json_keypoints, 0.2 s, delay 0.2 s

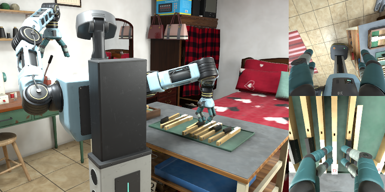R 81 -659 56, 0 0 -100, 96 27 0, 19, tips 19 -18 131, 19 18 131, -19 18 131, -19 -18 131. L 475 60 429, 0 0 -100, 0 -100 0, 112, tips 19 66 131, 19 -66 131, -19 -66 131, -19 66 131. Base. Camera -874 406 520, 81 -54 -23, -56 -83 0
{"right": {"points": [81.4, -659.4, 176.4, 62.3, -664.7, 56.5, 100.0, -654.0, 56.4], "thumb": [18.6, -17.6, 131.2], "index": [18.6, 17.8, 130.7], "middle": [-18.6, 17.6, 130.8], "ring": [-18.6, -17.9, 131.3]}, "left": {"points": [474.8, 59.7, 548.6, 474.7, -6.0, 428.6, 474.6, 125.7, 428.7], "thumb": [18.6, 66.1, 131.0], "index": [18.6, -66.1, 131.0], "middle": [-18.6, -66.1, 131.0], "ring": [-18.6, 66.1, 131.0]}, "base": [0.0, 0.0, 0.000]}

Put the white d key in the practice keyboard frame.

{"right": {"points": [77.5, -659.2, 172.6, 57.9, -664.6, 52.7, 96.1, -654.2, 52.5], "thumb": [18.6, -17.8, 131.3], "index": [18.6, 18.2, 130.8], "middle": [-18.6, 18.0, 130.9], "ring": [-18.6, -17.6, 130.8]}, "left": {"points": [474.6, 59.8, 548.7, 474.6, -6.1, 428.8, 474.6, 125.6, 428.7]}, "base": [0.1, 0.0, 0.000]}
